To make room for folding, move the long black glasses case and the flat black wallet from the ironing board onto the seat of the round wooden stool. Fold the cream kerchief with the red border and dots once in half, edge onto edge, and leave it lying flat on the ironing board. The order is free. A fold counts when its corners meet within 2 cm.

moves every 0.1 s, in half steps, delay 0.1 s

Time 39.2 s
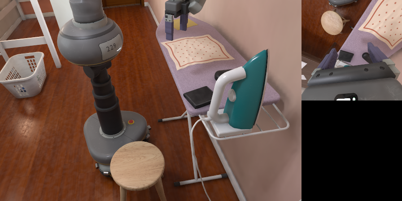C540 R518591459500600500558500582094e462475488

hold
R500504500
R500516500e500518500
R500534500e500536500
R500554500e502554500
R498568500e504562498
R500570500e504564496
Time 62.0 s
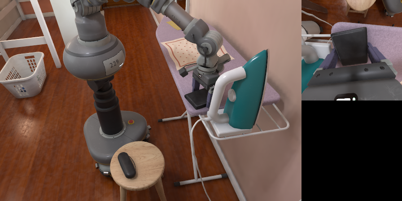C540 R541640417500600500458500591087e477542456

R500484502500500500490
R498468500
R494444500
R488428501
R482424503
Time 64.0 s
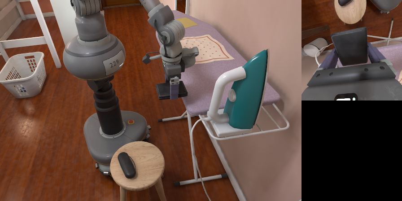C540 R508632420501600500488501599087e460516459

R393602509500548502500
R409610508500548500500
R423616507500550500500
R435624506500552500500
R443632506500554500500
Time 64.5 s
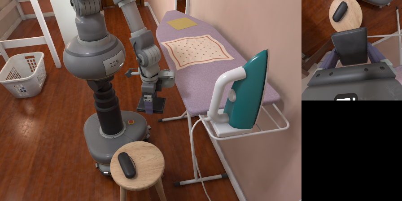C540 R488656422500600501525499597087e459524452

R454638505498552500500
R460644505498550500500
R468648502498548500500
R476650502500546500500
R482652503500546500500
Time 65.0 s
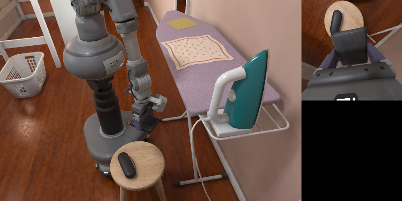C540 R480681423500600500553500585087e464540446

R488652503500544500500
R492652501498542500500
R496652500498540500500
R498652500498538500500
R500652500498538498500
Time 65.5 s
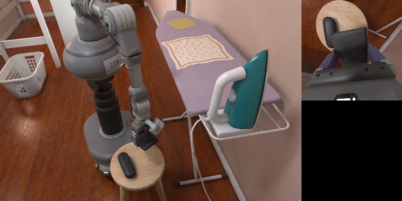C540 R478711423499600501576500565087e467568441

R502648500498538498500
R502640500498536498500
R502618500498526498500
R502596502
R502570500
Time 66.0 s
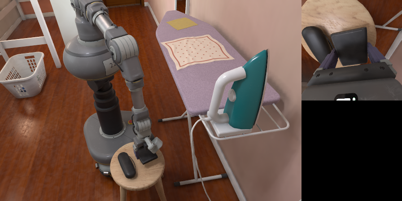C540 R478739423500600501589500546087e466597445

R502550500
R502530500
hold
hold
hold
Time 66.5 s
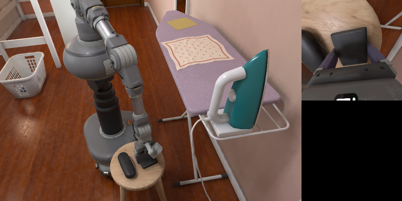C540 R478747423500600500589500545087e464609449

hold
R500498500500500500510
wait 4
R500500500
R500488500
R500464500
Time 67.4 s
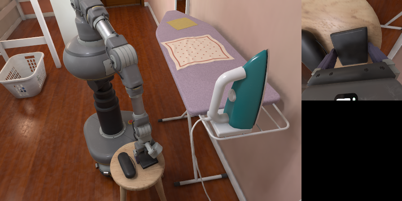C540 R478747423500600500589500545094e464609449

R500430500500496500496
R502398498500490500500
R500374500500482500488
R502358502500472502500
R502352504502464502491
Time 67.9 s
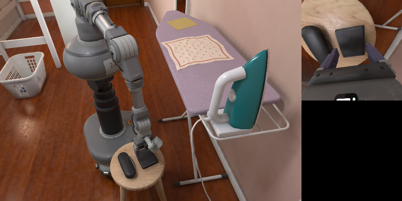C540 R478734423501600499587500549082e466594444

R505350508502458502500
R507350511502454500491
R509350513502452500500
R513350515502450500490
R515354519502450502500
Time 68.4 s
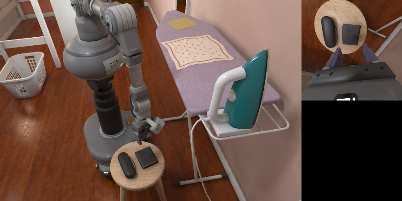C540 R480705424501600499571500570064e467565442

R518358523500448502490
R522362528500448502500
R526368532500448502491
R528374534502448502500
R529382538502448502489
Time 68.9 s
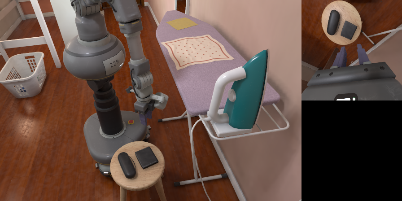C540 R483678428500600499544501590035e467538449

R533388540502448500500
R541390547502448500500
R546390555502450500500e488414563
R556390566500450502500e493418572
R565394575500450500500e495424576
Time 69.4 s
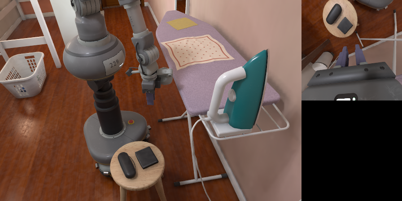C540 R490656436500600500510500599024e463520459

R572402585500450500500e497436574
R578414592502450500500
R583426600502452502500
R587440604500452502500
R591454606500454500500
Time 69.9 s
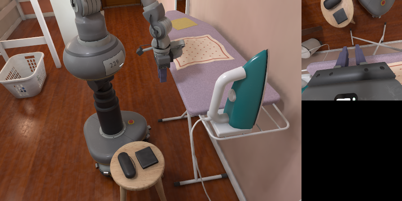C540 R504637452500600500477500597024e463507473

R591466606500456500500
R582478596500462500500
R565486579502470500500
R546494555500480500500
R526498532502488500500
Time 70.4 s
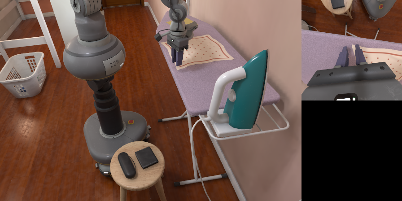C540 R521630471500600499451500587024e469506483

R513500517
hold
hold
R500498500
hold
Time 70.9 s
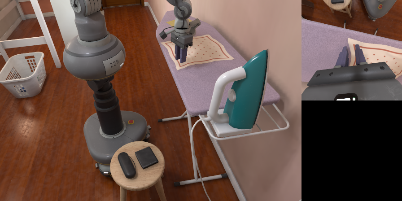C540 R524630476500600500446500584024e471506484

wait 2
R500518500500498498500
R500536498
R500552498500496500500
R500554498
R500546500
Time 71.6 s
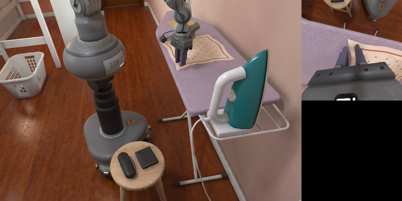C540 R525635475500600500445500584024e473509483

R500534500498498500495
R498520502
R496510506500500498489
R491506509
R491504509500500500496
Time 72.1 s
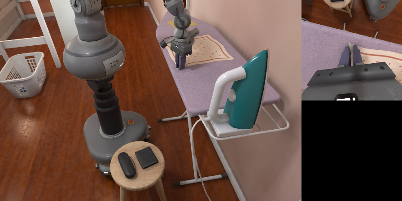C540 R524640476500600500444500583013e477512483

R491506513
R491506511
R493504510500500500495
hold
hold
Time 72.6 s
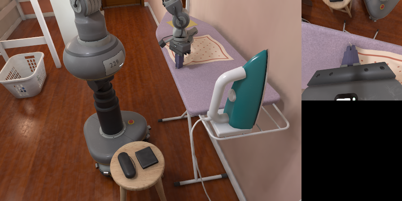C540 R523640477500600500444500583002e476511484

R496494506
R495482510
R493468518
R492460524
R493468520
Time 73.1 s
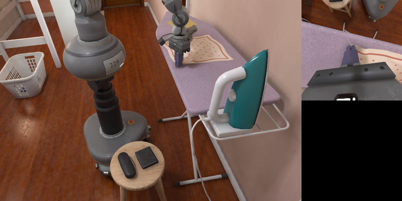C540 R522637479500600500444500583002e474509485

hold
hold
hold
hold
R495480516500504500500
R492458532500508500500
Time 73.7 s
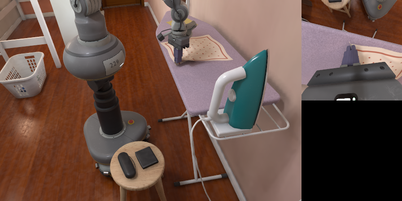C540 R522635481500600500444500583002e473507487

R484432559500516500500
R476420583500522500500
R469422608500530502500
R465434624500536502500
R463456636502542502500
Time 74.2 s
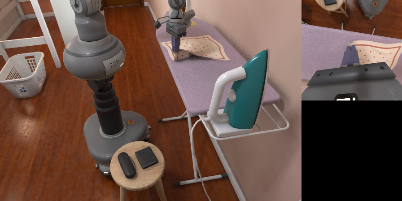C540 R519623492501600500454501589002e466498495

R460478642502544500500
R458506641502546500500
R458528639500546500500
R461554632500542500500
R464574618500538500500
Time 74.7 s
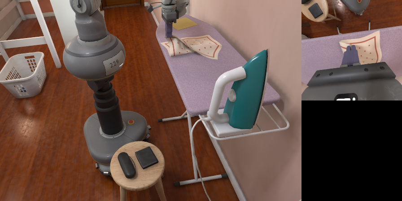C540 R512619519500600500481500598002e462493512

R469582596502530500500
R477580573502522500500
R485568549502514500500
R492554534
R497536520
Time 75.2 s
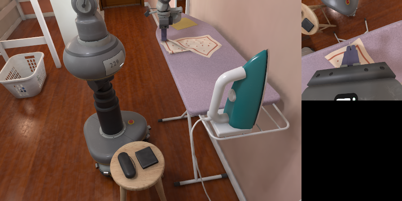C540 R506635538499600500502500600002e473501526

hold
hold
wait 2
R500498500500500500512
hold
hold
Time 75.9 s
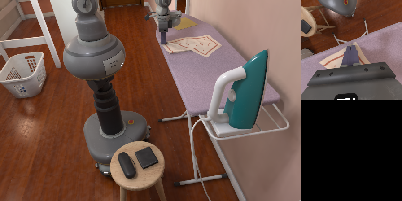C540 R506638540500600500502500600002e475502528

R500500500
hold
hold
R500494506500500500510
R499484518
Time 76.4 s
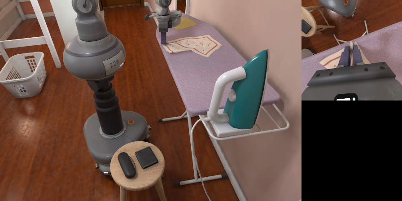C540 R506638540500600500503500600024e475502528

R505464518500504500500
R513438509500508500500
R537426483500518498500
R563432452500530500500
R589452428500540500500
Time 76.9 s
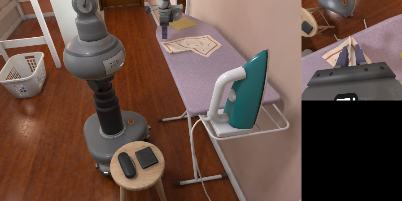C540 R511628540500600500510500599024e469497526

R604474415500546500500
R614490412500550500500
R618500410498552500500
R622506410498552500500
R624510410498552500500
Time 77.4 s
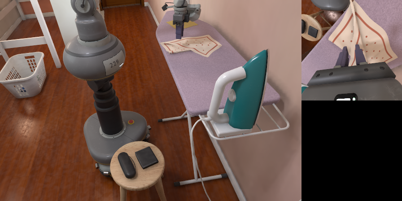C540 R530625525500600500539500592024e474501520

R622514412500550498500
R618518416500548498500
R603522425500542498500
R584522440498534498500
R559518460498524498500
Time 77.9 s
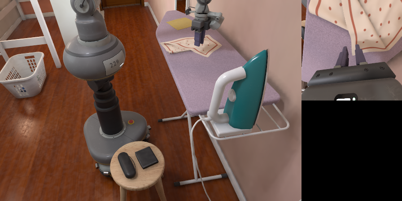C540 R554629507499600500568500574024e489516513

R534512478
R517506489
hold
hold
hold
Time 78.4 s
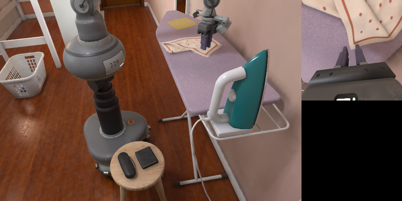C540 R558630504500600500572500569024e492520512

hold
R500518500500502500500
R502536498
R502552498
R504552498500502500500
R500544498
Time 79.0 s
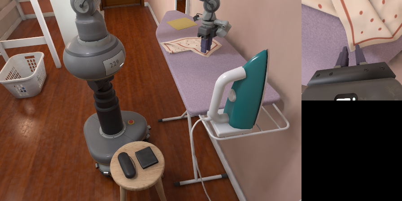C540 R559635503500600500572500569024e493522512

R500534500500502500495
R502522502
R506510504500500500489
R507506509
R509504509500500500491
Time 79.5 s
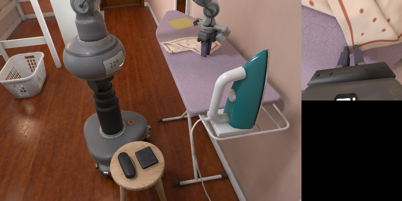C540 R559640504500600500573500568013e496526512

R509504509
R507504509500500500495
R505504508
hold
R503494508
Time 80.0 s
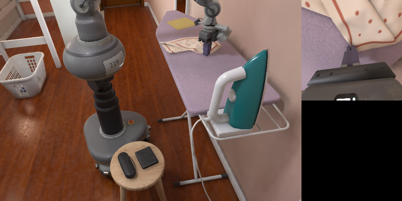C540 R561640505500600500573500568002e496527513

R503482512
R505468518
R504460522
R503468518
R503480512
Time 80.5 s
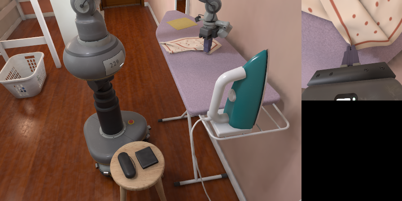C540 R561636508500600500573500568002e495526514

hold
hold
hold
R499486512500492500500
R500472526500482500500
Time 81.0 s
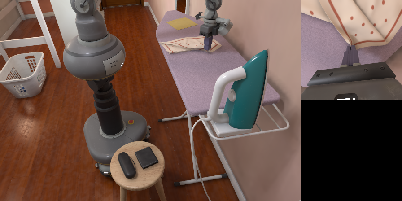C540 R562634509500600500573500568002e495525515

R503456546500468500500
R502446560500460500500
R505448567500452500500
R503454568500450500500
R503466568500448500500
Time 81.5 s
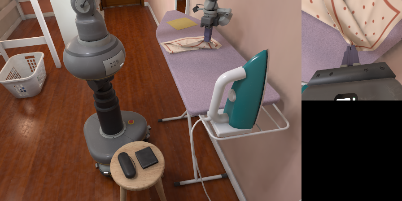C540 R562626518500600500555500583002e492521518

R503474568500448500500
R501484566500448500500
R503490566500448500500
R503496568502448500500
R505500569502448500500
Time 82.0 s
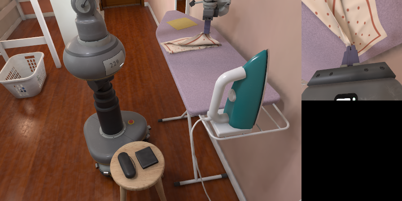C540 R563622531500600499523500597002e491519522

R505506567502448500500
R506510563500448500500
R508518563500448500500
R509528567500448500500
R513540569500448500500
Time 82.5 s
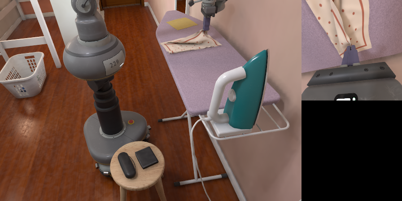C540 R565624544500600500488500599002e493523525

R517550569500450500500
R516554561500454500500
R514554553500462500500
R507550539
R504546530500486498500
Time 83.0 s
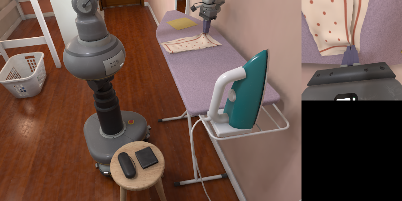C540 R568634557499600500457500590002e499535531

R501532518
R499518510
hold
hold
hold
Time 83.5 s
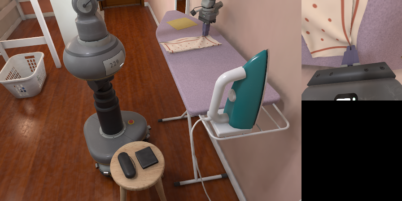C540 R568639559500600500454501589002e500538533

hold
R500498500500502500512
hold
hold
hold
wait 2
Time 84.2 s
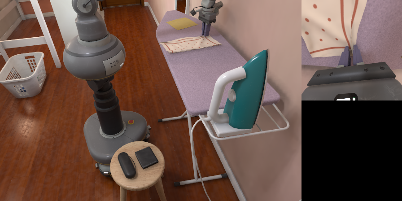C540 R568638559500600500455501589014e500538533

R496496504500498500510
R491486513
R485466519500500500500
R479440519
R464418502500504500500
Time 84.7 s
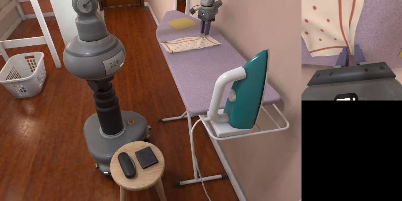C540 R567636561500600500454501589024e499536533

R442408476500508500500
R423412449500512500511
R411422426500514502500
R408436410500516502523
R407450397500516502500
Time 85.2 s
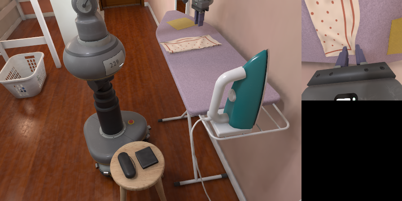C540 R553619553501600500461501592046e486514527

R407460391500516502511
R409466388500514502500
R410468386500514502511
R410470386500514502500
R410470384500514502511
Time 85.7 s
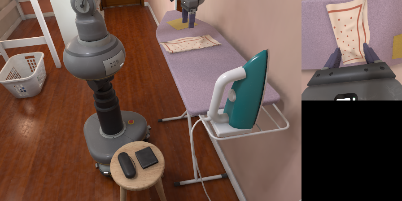C540 R537612534501600500469500595068e475501519

R410470386500516502500
R412472386500516502515
R413472390500514502500
R422476402500512502500
R437480422498510502500
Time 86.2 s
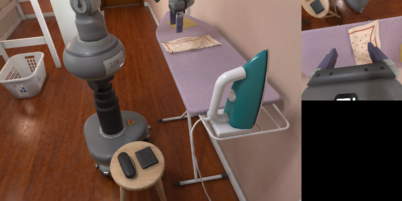C540 R520607513501600501479500598094e459491511

R458486445
R476490468
R487494483500502500500
hold
hold
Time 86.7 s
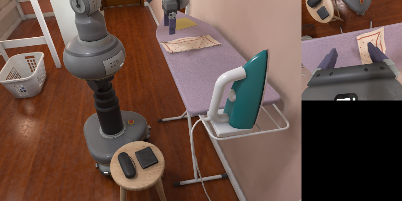C540 R513604504500600500482500598094e451487508

hold
hold
R500500500
hold
hold
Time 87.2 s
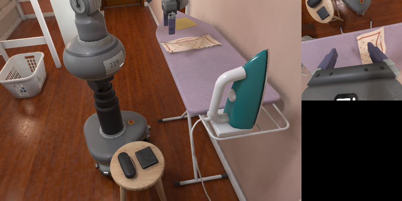C540 R512604504500600500482500598094e451487508

R500500500
hold
hold
hold
hold
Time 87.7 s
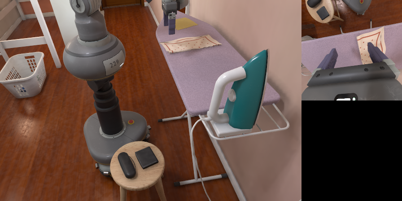C540 R512604504500600500482500598094e451487508

done
